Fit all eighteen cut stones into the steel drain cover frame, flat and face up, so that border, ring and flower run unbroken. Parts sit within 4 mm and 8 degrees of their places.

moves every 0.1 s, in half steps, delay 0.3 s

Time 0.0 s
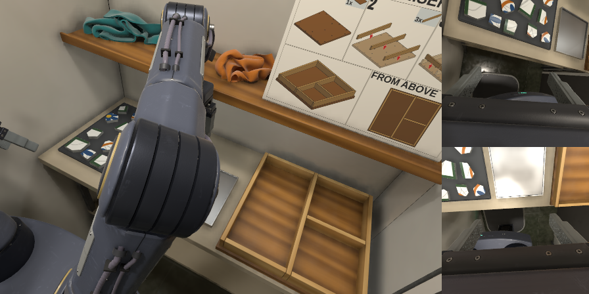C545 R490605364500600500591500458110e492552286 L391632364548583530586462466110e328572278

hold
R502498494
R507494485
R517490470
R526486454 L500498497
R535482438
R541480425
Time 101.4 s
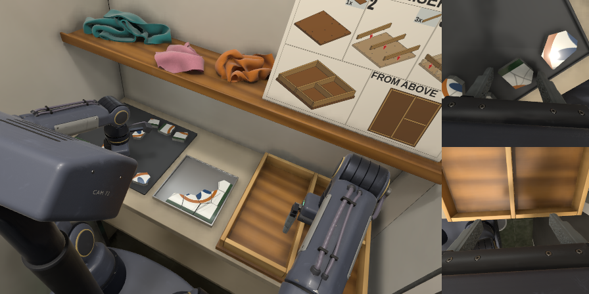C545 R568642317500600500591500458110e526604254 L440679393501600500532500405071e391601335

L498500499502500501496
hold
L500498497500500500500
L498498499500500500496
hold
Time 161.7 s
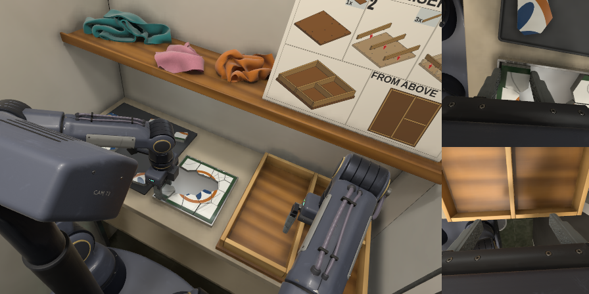C545 R569642317500600500591500458110e526604254 L476678370499600500537500593048e401603352

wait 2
L497500497
hold
L498498496
hold
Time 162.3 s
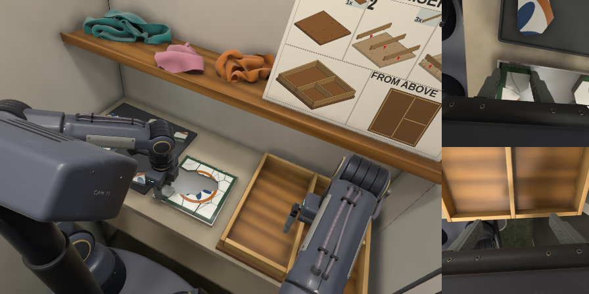C545 R569642317500600500591500458110e526604254 L476679370499600500537500593048e402603352

hold
hold
L498500499500500500514
L498500499500500500508
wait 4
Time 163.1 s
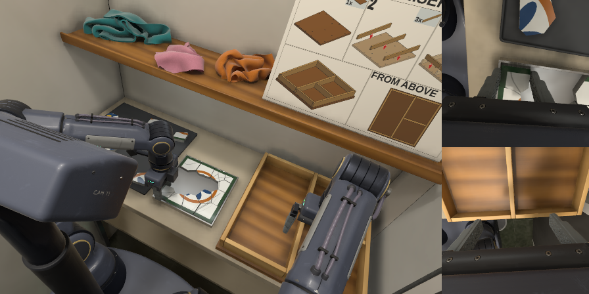C545 R569642317500600500591500458110e526604254 L475679370499600500537500593048e401603352

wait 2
L498496499
L497494500
L497488500
L495484503500500497505
L477480515501498498500
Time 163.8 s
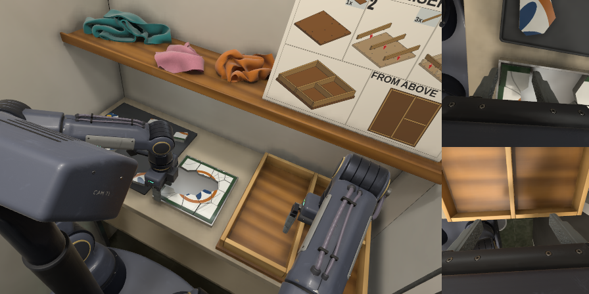C545 R569642317500600500591500458110e526604254 L475679370499600500537500593056e401603352

L457478530500494500504
L436486543500492500500
L425498550500492500500
L436506543500494500500
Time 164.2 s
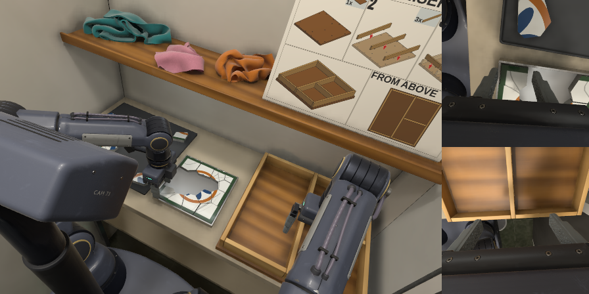C545 R569642317500600500591500458110e526604254 L473676371500600501536499593056e399602349

L460510529500496500500
L477508515
L489504504500498503500
L497502500
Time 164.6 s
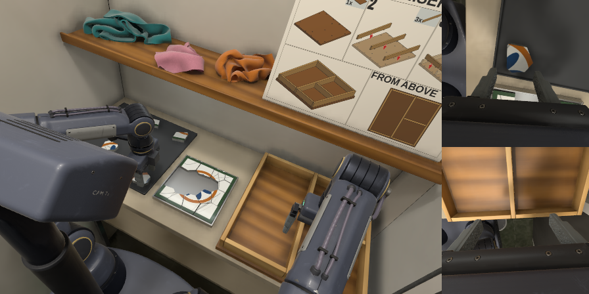C545 R568642317500600500591500458110e526604254 L460674381500600500531500595060e393602341

hold
hold
L498498499
hold
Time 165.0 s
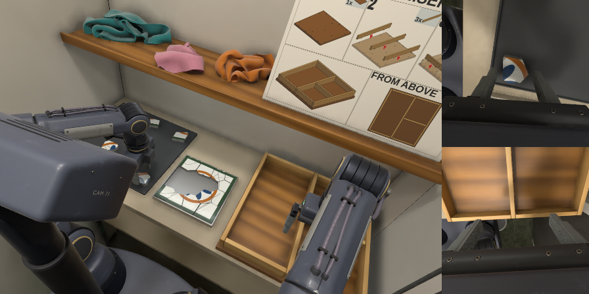C545 R568642317500600500591500458110e526604254 L457676383499600500530500595060e393602341

hold
L500502500
L500506500
L498512499
L500514497
L500514497
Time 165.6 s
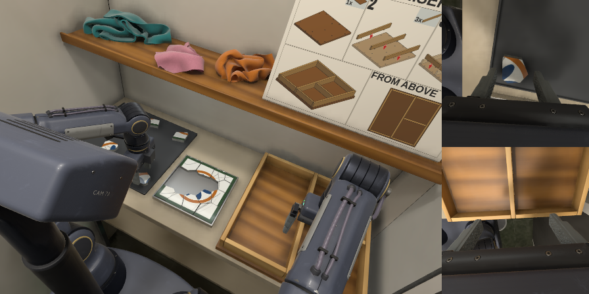C545 R568642317500600500591500458110e526604254 L457676383499600500530500595060e393602341

L500510497
L498504499
L500500500500500497500
L500500500500500497496
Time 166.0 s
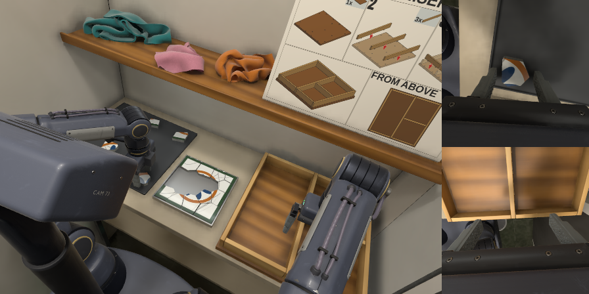C545 R568642317500600500591500458110e526604254 L457679383499600500530500595060e393602341

L498500499500500500500
hold
hold
L500498500500500500496
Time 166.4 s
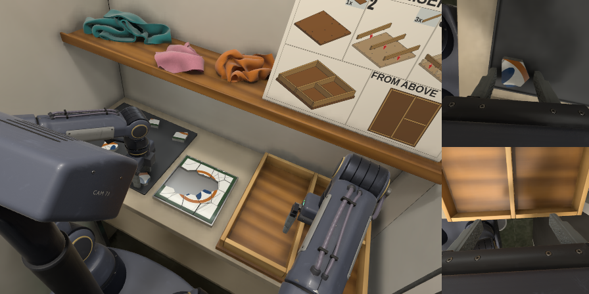C545 R568642317500600500591500458110e526604254 L457680383500600500530500595060e393602341

L500498500500500500496
L498500499500500500496
L498500499500500500496
L498500499500500500496
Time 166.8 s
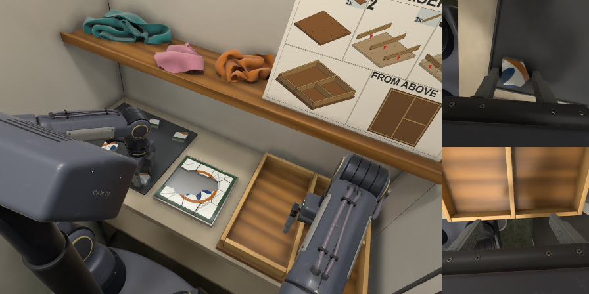C545 R568642317500600500591500458110e526604254 L457680383500600500530500595052e393602341

L500498500500500500496
L498498499501500498496
hold
L498500499500500500496
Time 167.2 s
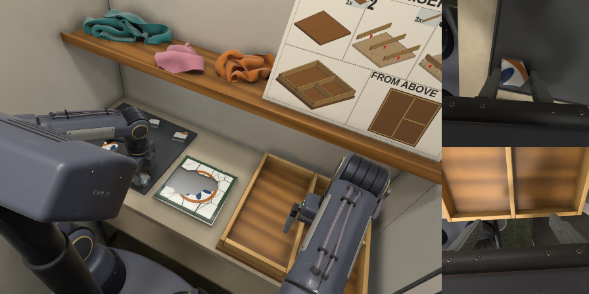C545 R568642317500600500591500458110e526604254 L457680383500600500530500595046e393602342

hold
hold
L500496500
L500494500
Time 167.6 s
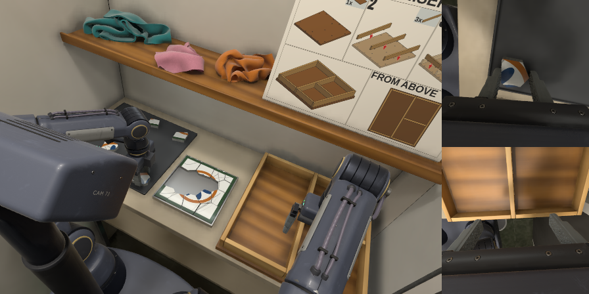C545 R568642317500600500591500458110e526604254 L457680382500600500530500595045e393602341

L500490500
L501486498
L504480498500504500505
L510478498500510500500
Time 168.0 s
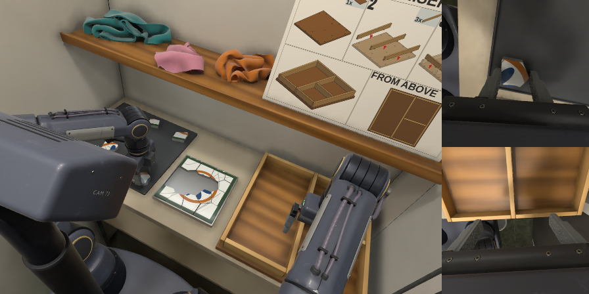C545 R568642317500600500591500458110e526604254 L457679383500600500530500595045e393602341

L524478496500522500500
L535484495500532500500
L541492495500536500500
L542496493500538500500
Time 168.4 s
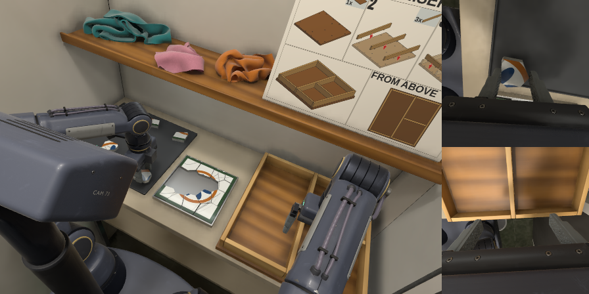C545 R568642317500600500591500458110e526604254 L459675382500600500535500594045e393602341

L541496495500538500500
L542496496501538498500
L542498496501538498500e522508539
L539498496500536500500
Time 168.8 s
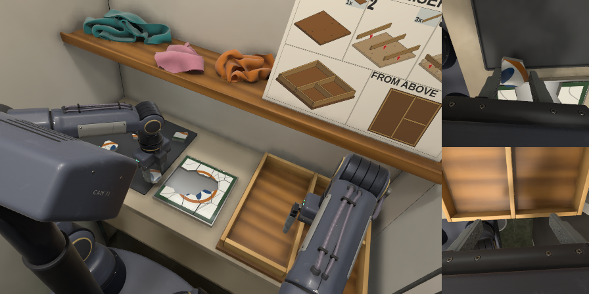C545 R568642317500600500591500458110e526604254 L468673382499600500559500581045e397602348

L538500498500536500500
L541498495500538500500
L542498493500538500500
L541500495501536498500
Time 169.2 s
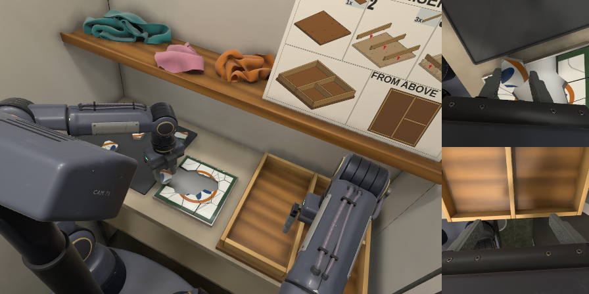C545 R568642317500600500591500458110e526604254 L476673381500600500577500564045e402604356

L539500496501538498500
L538500495500538500500
L538498495500536500500
L541498495500536500500
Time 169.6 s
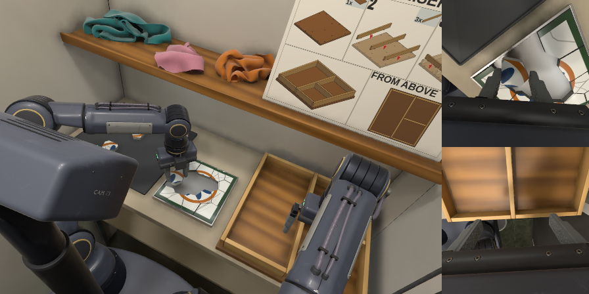C545 R569642317500600500591500458110e526604254 L486673380500600501593500537045e409606363

L542498496500538500500
L541498498500538500500
L539498496501538498500e535518527
L539498494500536497500
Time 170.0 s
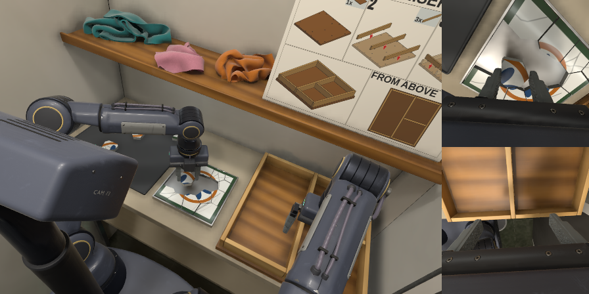C545 R569642317500600500591500458110e526604254 L493673380500600501599500513045e416608369

L539500494500536500500
L538500495500538500500
L538502495500538500500
L535506495501534498500
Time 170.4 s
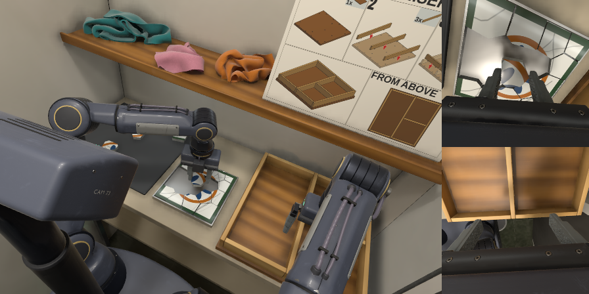C545 R569642317500600500591500458110e526604254 L503673379500600500598500482045e424612374

L527508496501524498500
L517508498500516500500
L506506499500508500500
L500506500
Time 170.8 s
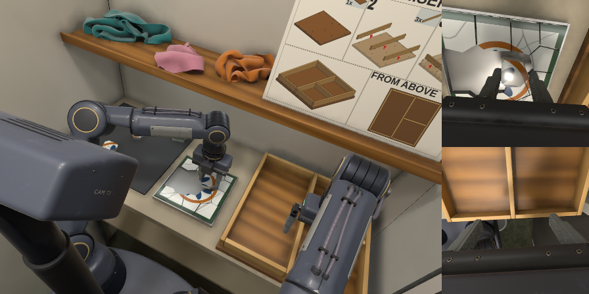C545 R569642317500600500591500458110e526604254 L512674379500600500590500457045e433616377

hold
hold
hold
hold
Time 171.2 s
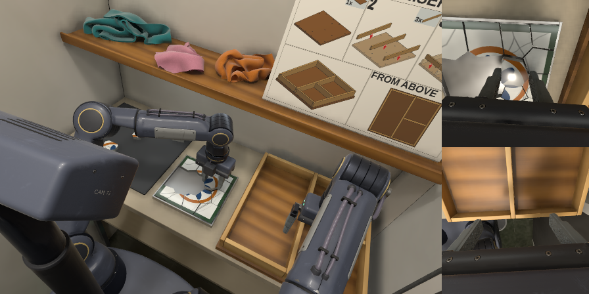C545 R569642317500600500591500458110e526604254 L513676379500600501588500452045e435617378

hold
L496498499
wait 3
L498500499
hold
L498502499
L500502500
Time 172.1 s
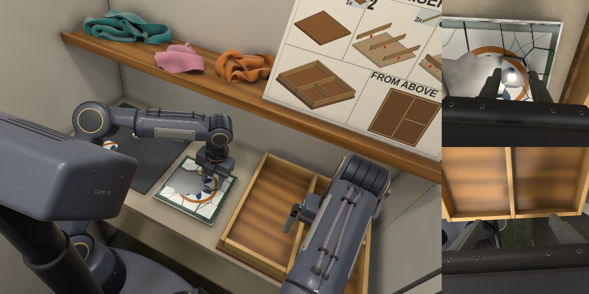C545 R569642317500600500591500458110e526604254 L513676379500600500588500452045e435617378

hold
hold
hold
hold
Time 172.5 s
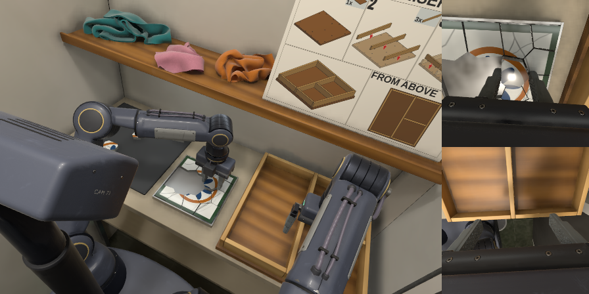C545 R569642317500600500591500458110e526604254 L513677379500600500588500452045e435617379

L497500500
hold
L497502500
L498502499
L498502499
L498502499
L497502500
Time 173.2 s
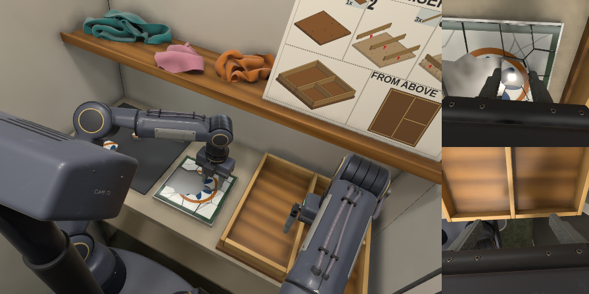C545 R569642317500600500591500458110e526604254 L513677379500600500588500452045e435617379

L497502500
hold
hold
hold
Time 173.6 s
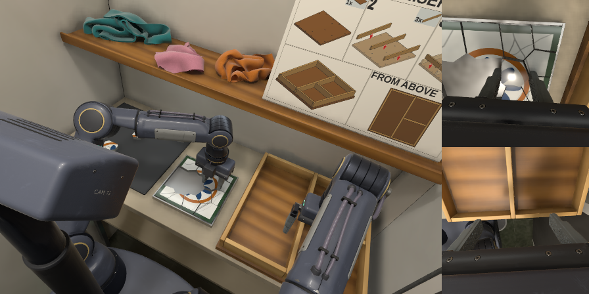C545 R569642317500600500591500458110e526604254 L513678379500600500588500452045e435618379

hold
L500498497
hold
L501498498
L500498500
hold
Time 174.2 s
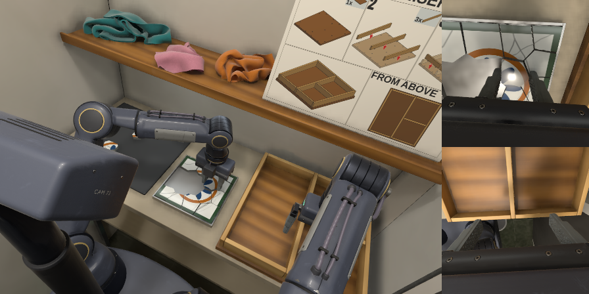C545 R569642317500600500591500458110e526604254 L513678379500600500588500452045e435618379

hold
L497498500500500500515
L498498499500500500508
hold
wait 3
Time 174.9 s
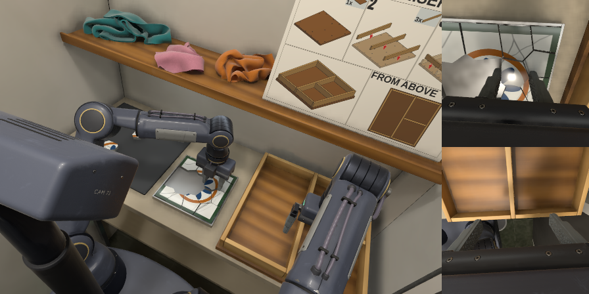C545 R569642317500600500591500458110e526604254 L514678379500600500588500452045e436618379

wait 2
L497498500
L497494500
L496490499
L492486501500502500500
L472482508500508500500
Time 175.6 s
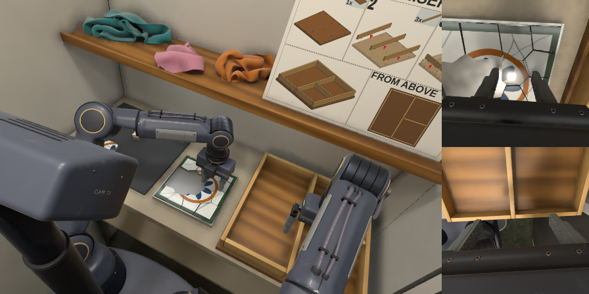C545 R569642317500600500591500458110e526604254 L514678379500600500588500452053e436618379

L451482519500514500504e452494504
L427490528500520500500e431492505
L410496537500524500500e415488499
L404498537500524500500e411486488
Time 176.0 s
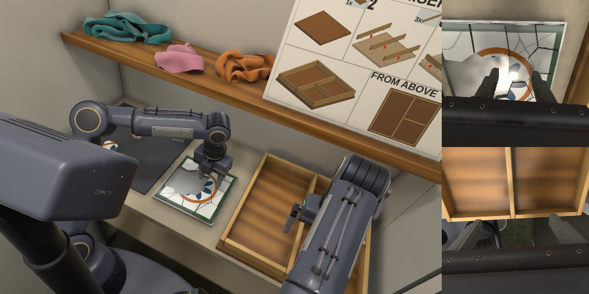C545 R569642317500600500591500458110e526604254 L510675380500600500586500449053e433617378

L403498539500524500500e413488480
L397496539500526500500e413488470
L397496539500526500503e420486462
L397498539502526501500e426486454
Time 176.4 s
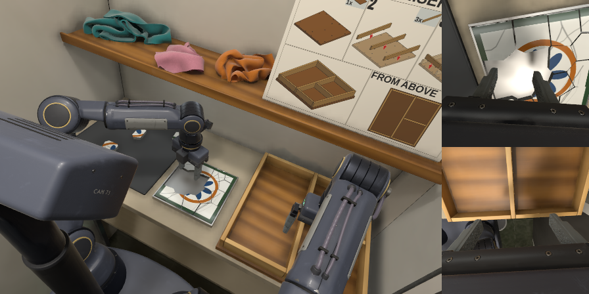C545 R569642317500600500591500458110e526604254 L491674388501600501576500435057e416614378

L401502538500526503500
L401502538499526502500
L400500539500526500500
L404498540502526501500
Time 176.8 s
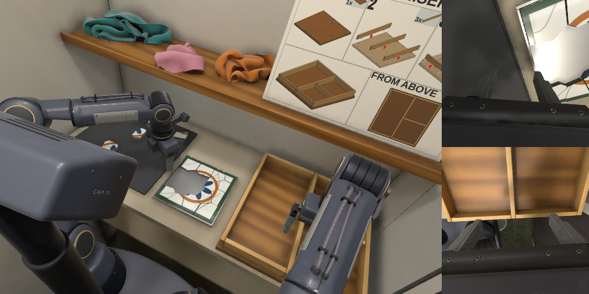C545 R568642317500600500591500458110e526604254 L470674396501600501562500422060e398611369

L403496542502526501500
L401498540499526502500
L403498539500526500500
L407500540502526501500
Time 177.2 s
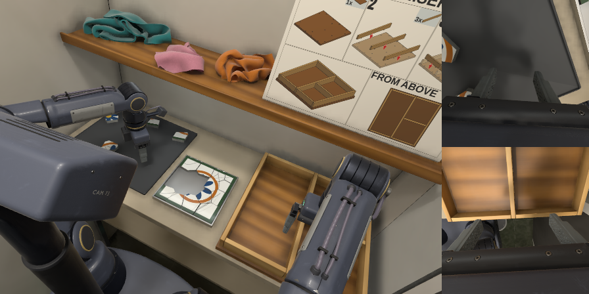C545 R568642317500600500591500458110e526604254 L449674405501600501546500411060e389608357

L414502538502524501500e489500488
L433506528500520500500
L456508515500512500500
L479506506502506501500
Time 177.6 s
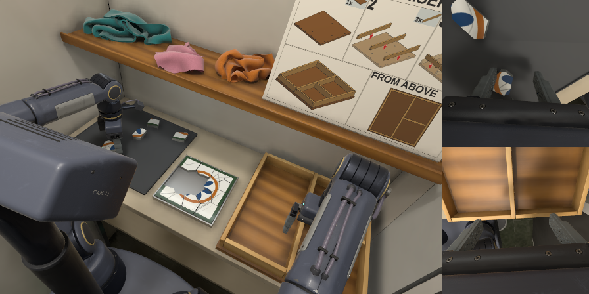C545 R568642317500600500591500458110e526604254 L428674414501600500528500404060e387606348

L490504502
hold
hold
hold
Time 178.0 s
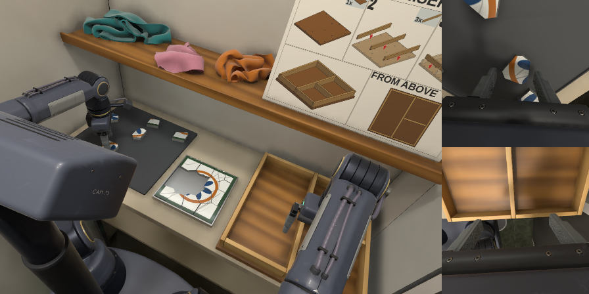C545 R568642317500600500591500458110e526604254 L420676417501600500520500402060e386606347

hold
hold
L501500498
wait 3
L500502497
L500506497
L500512497
L500516497
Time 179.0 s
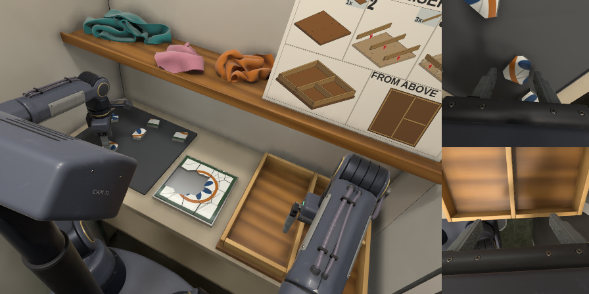C545 R568642317500600500591500458110e526604254 L420676417501600501520500402060e386606348

L498512499
L500508500
hold
hold
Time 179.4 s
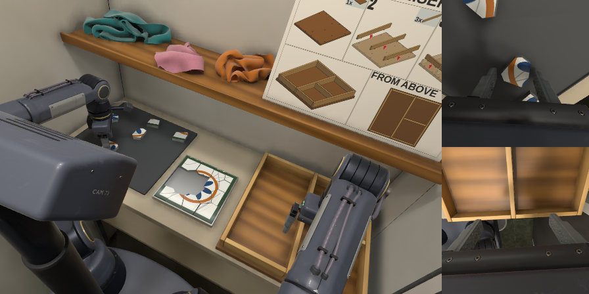C545 R568642317500600500591500458110e526604254 L420678417501600500520500402060e385606348

hold
L498498499500500500496
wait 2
L500500497
L500500497500500500496
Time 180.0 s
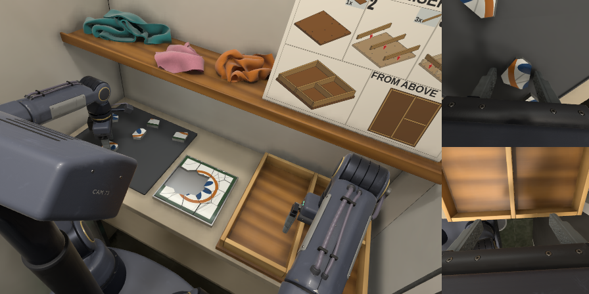C545 R568642317500600500591500458110e526604254 L420680417501600500520500402060e385606348

hold
L498498499500500500496
hold
L500498500500500500496
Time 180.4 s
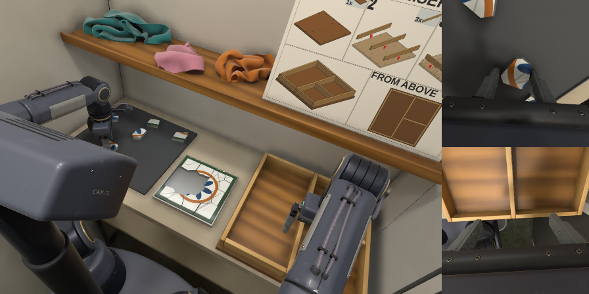C545 R568642317500600500591500458110e526604254 L420680417501600500520500402052e385606348

hold
L501500498500500500496
hold
L500500497500500500496
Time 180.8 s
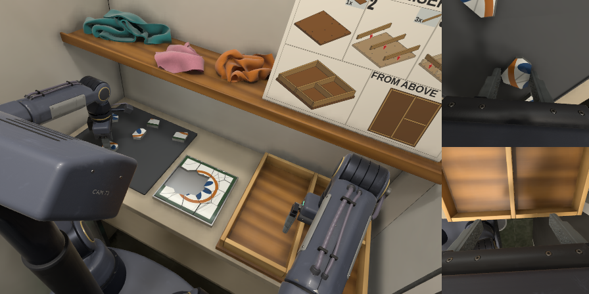C545 R568642317500600500591500458110e526604254 L420680417501600500520500402047e385606348

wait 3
L498496499
L498494499
L500490500
L501486498
L504480495500498500500
L512476492500494500500
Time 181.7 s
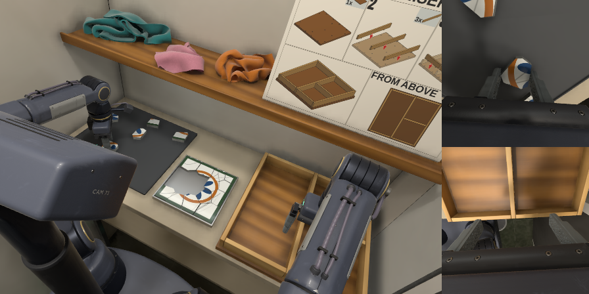C545 R568642317500600500591500458110e526604254 L420679417501600500520500402046e385606348

L531478481500482500500
L548482470500472500500
L559488460500466500500
L563494459500462500500
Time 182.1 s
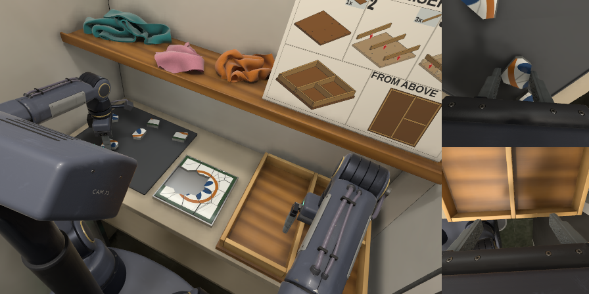C545 R568642317500600500591500458110e526604254 L422676416501600500522500403046e386606347

L560498459500462500500
L560498459498464499500
L560498459498464499500
L562500460500462500500
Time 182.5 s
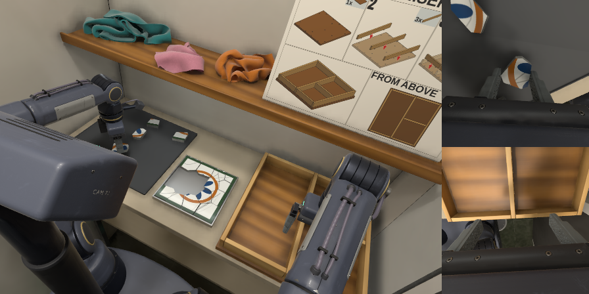C545 R568642317500600500591500458110e526604254 L434673409500600501545500411046e388605346

L560500459501462498500
L563500459501462498500e506508531
L562500460498462499500e508512540
L562498460498460499500e515512541
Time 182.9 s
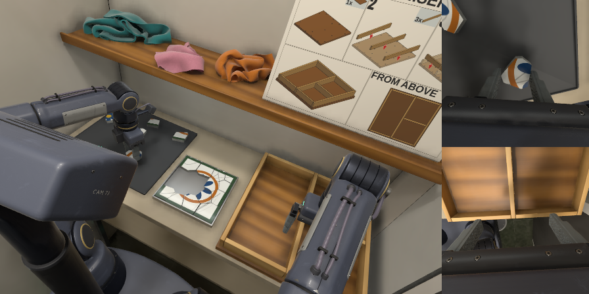C545 R568642317500600500591500458110e526604254 L445673402500600500565500424046e389605349

L562496460500462500500
L563496459500462500500
L562498460500462497505
L562498460500462497500
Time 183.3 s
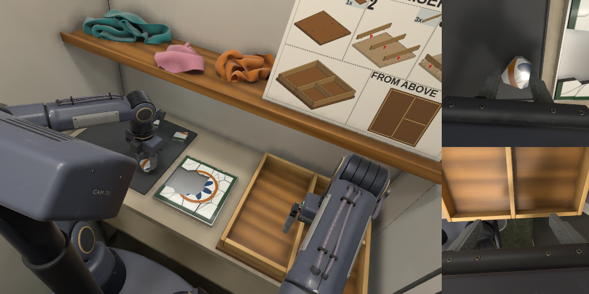C545 R568642317500600500591500458110e526604254 L460673392500600500586500449046e391607356

L560498459500462500500
L557500459500462500500
L558502462500464497500
L554504467500468497500
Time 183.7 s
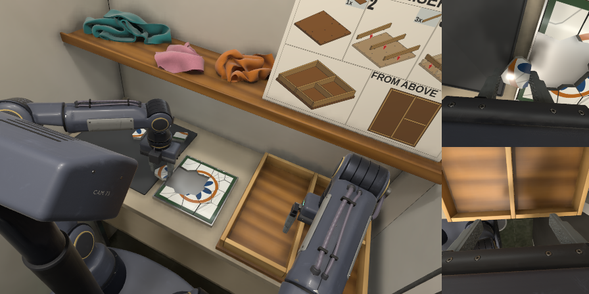C545 R568642317500600500591500458110e526604254 L474673384500600501597500474046e399608364

L535506477500478500500e533506520
L517508486500488500500
L505506494
L501504498
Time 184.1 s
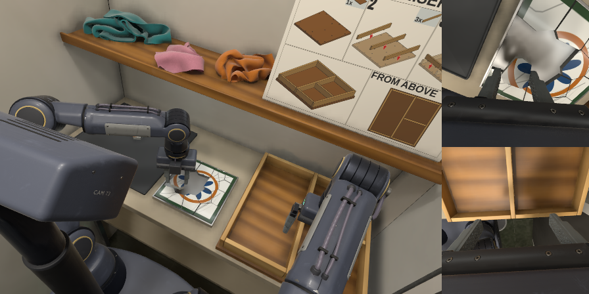C545 R569642317500600500591500458110e526604254 L487674376500600500600500500046e409609369

hold
L498500499
hold
hold
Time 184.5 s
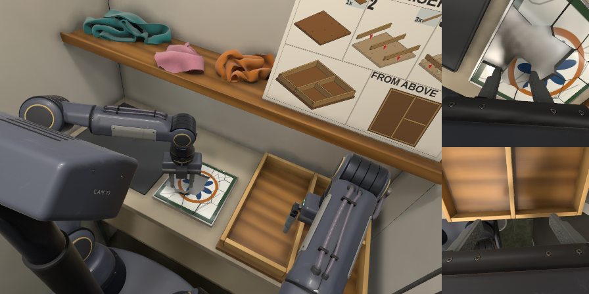C545 R569642317500600500591500458110e526604254 L489675374500600500600500506046e411610371

hold
hold
L497498500
L496498499
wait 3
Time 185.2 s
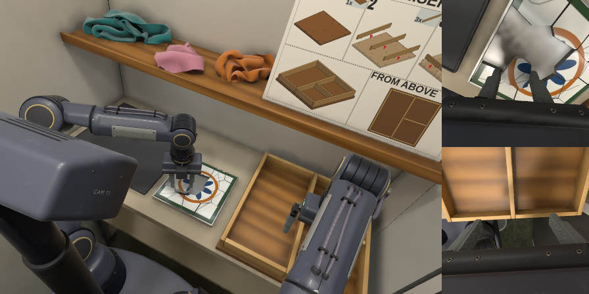C545 R569642317500600500591500458110e526604254 L489675374500600500600500506046e411610371

L498500499
hold
L500502500
L500502500
L498504499
hold
